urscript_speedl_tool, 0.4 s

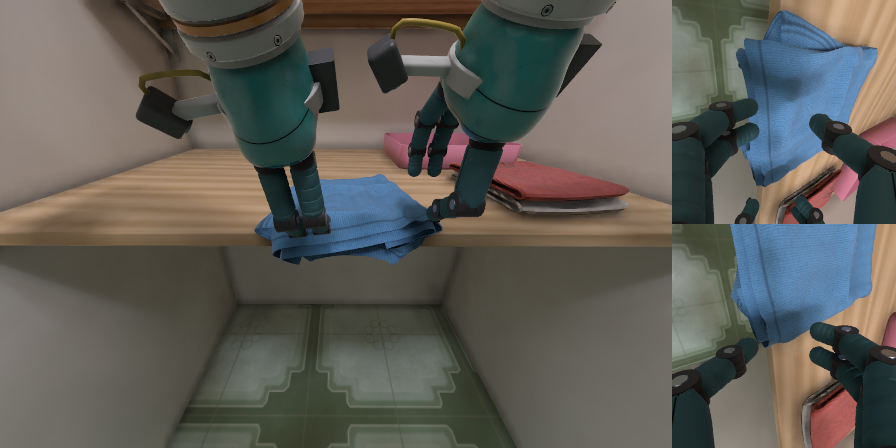R 103 79 236, -1 84 54, 1 -54 84, 43, tips 0 -31 146, 12 29 147, -12 29 147. L -28 89 234, 12 81 57, -8 -57 82, 42, tips 0 30 145, 12 -29 146, -12 -29 146. Base. Head 2 28. Camera 952, 0 47 88, 100 0 0

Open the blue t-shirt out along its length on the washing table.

speedl(in_tool([-0.001, -0.006, 0.001, -0.01, 0.00, 0.00]), a=5) # right
rq_move(168) # right
set_thumb([0.000, 0.000, 0.000]) # right
set_index([0.000, 0.000, 0.000]) # right
set_middle([0.000, 0.000, 0.000]) # right
speedl(in_tool([0.001, -0.006, 0.000, -0.04, -0.01, 0.00]), a=5) # left
rq_move(170) # left
set_thumb([0.000, 0.000, 0.000]) # left
set_index([0.000, 0.000, 0.000]) # left
set_middle([0.000, 0.000, 0.000]) # left
set_base([0.000, 0.000, 0.000])
set_head([0.00, 0.00])
